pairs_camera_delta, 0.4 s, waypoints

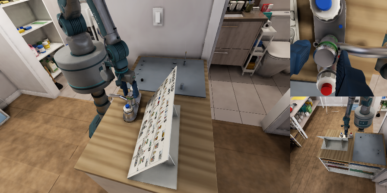R -100 -18 767, 7 71 70, -91 -24 34, 48. Base. Camera 615, -8 -71 -70

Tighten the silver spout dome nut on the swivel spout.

position x=-1 y=+9 z=-5 rotation rx=-2.2 ry=-18.1 rz=-17.6 | base forward=+0 left=+0 turn_left=+0.0
